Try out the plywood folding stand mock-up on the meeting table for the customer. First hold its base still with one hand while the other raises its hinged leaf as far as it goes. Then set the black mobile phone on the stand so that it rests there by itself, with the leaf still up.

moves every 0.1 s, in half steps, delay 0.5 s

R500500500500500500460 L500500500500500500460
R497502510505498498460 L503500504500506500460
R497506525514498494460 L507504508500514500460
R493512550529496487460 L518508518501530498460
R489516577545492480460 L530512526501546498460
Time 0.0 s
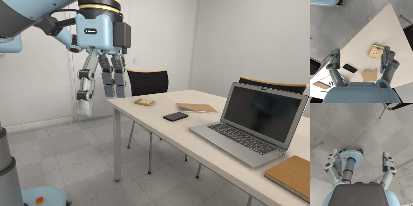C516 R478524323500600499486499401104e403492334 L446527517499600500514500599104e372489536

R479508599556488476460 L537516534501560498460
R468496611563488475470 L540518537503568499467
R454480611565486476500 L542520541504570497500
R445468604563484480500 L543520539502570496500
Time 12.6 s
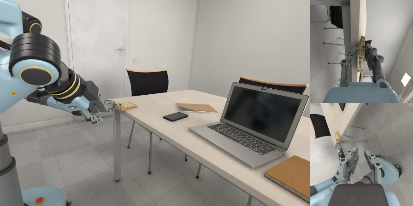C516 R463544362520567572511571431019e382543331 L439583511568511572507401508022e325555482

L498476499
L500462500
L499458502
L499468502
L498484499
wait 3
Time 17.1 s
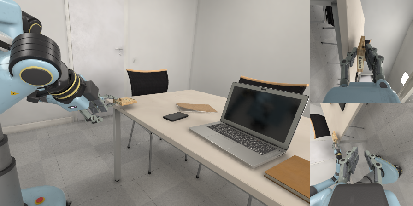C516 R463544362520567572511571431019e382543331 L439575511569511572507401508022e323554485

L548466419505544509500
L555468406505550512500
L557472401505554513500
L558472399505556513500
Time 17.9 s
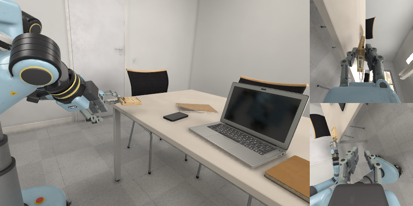C516 R463544362520567572511571431019e383543331 L451566491589517543519402500022e323554484

L540474399509556513500
L530474399512556512500
L522476400514554511500
L515478401515554510500
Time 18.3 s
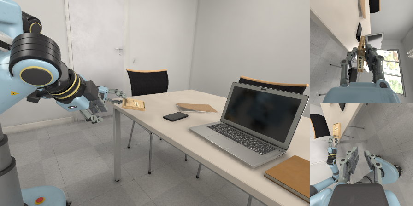C516 R463544362520567572511571431019e383543331 L462561471596526509527405488022e329555484

L513478401517554511500
L511480401517554511500
L511478401517554511500
R497498505 L510480402517554511500
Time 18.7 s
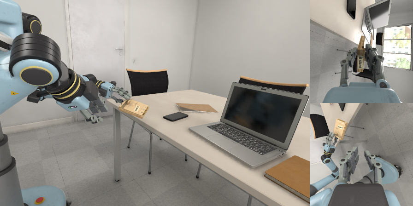C516 R464544362520567572511571431019e382543331 L470557451590536476528409470022e342558483

R497498514 L510480402517554511500
R497496525 L510480402517552511500
R497494534 L510478402517552511500
R494492544 L508478406519552511500
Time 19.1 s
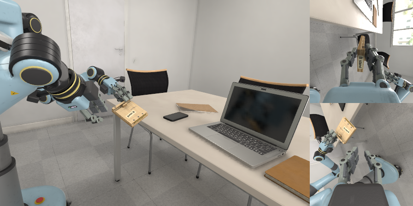C516 R463544362520567572511571431019e382543331 L472553431574547451520416450022e357559475

R492492552 L507480408519552511500
R493492550 L506480419515546510500
R495494542 L505482431512538508500
R497494530 L503486453508528506500
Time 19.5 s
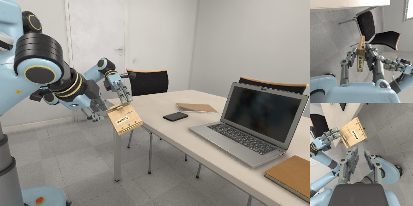C516 R463544365520567572512571431019e382543334 L475549412549558435505424435022e376556460

R497496519 L502492468505518503500
R497496510 L501496485504508502500
hold
R499498502500502500500
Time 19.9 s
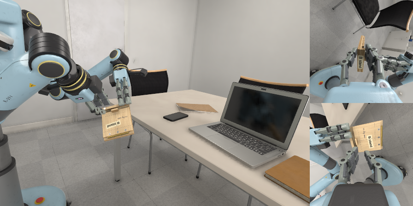C516 R462542375520567572511571431019e383544343 L476546395521569431487432428022e394545445

R500500500 L499498502
hold
hold
R504508502500498500500
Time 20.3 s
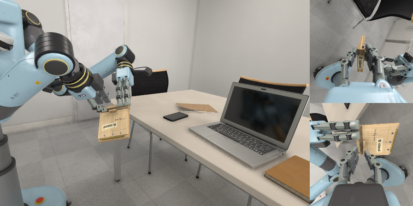C516 R462542379519567572512571431019e383544347 L477545389512572432480435427022e400539440

R507516504501498498500
R510524507502498496500
R511526510502498496500
R507520512502498496500
R505510512
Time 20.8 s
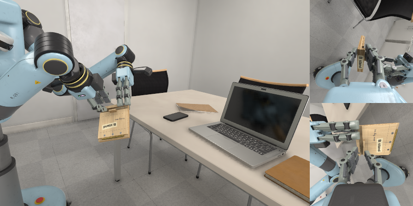C516 R462542379520567572511571430019e382544348 L477545389512572432480435427022e400539440

hold
hold
hold
hold
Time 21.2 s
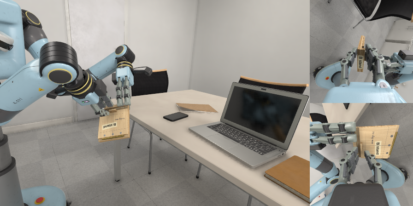C516 R464546380520566572513571431019e382544348 L477545389512572432480435427022e400539440

hold
hold
hold
R498498499500500500489
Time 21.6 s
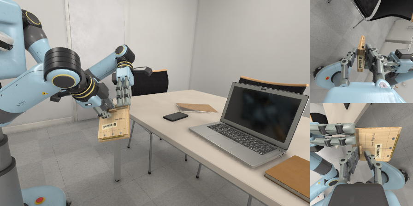C516 R465548381520565573514572432019e381545349 L477545389512572432480435427022e400539440

hold
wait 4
R499498497502500501500
R499496493509498500500
R496490485516496499500
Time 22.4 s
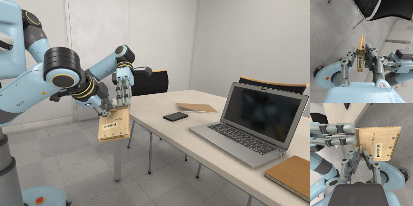C516 R464548381520565573514572432007e381545349 L477545389512572432480435427022e400539440

R494486477527494500500
R493484468534492499500
R493484463538490499500
R493486459538490499500 L499496502497500501500
R493488459538490499500 L499496502
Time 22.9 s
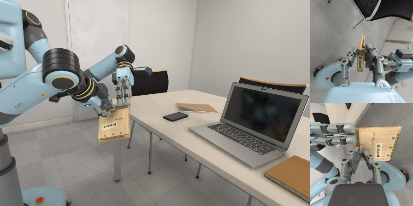C516 R464547380520562576515574435007e381545348 L477545389512572432481435427022e400539439

R496494458539490497500
R496498458541490498500
R497502456540490500500
R498504459538490499500
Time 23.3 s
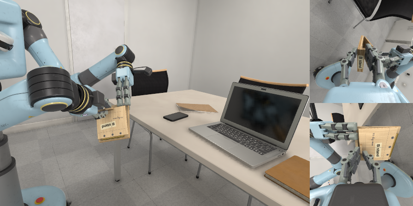C516 R463544374515542589519587455007e380545336 L477545389512573432480435427022e400539439

R499508462537490498500
R501510465534492499500
R502512470530492499500
R501510476522494500500
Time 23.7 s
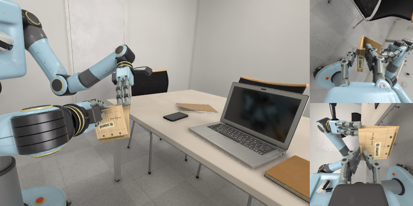C516 R463543365509515598523596483007e379544326 L477545389512572432481435427022e400539440

R499506484516496499500
R500504491509498500500
R500502496506498501500
hold
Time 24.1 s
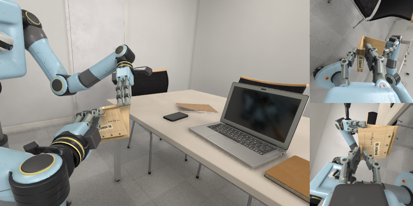C516 R463545357503489599524597510007e384539322 L477544389512572432481434427022e400539440

R498500499500500500500
hold
hold
R498500499500500500513
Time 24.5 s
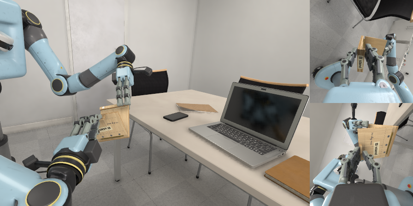C516 R463546354500478598525595521007e390534321 L477544389512572431481434427022e400539440

hold
hold
R500498500
hold
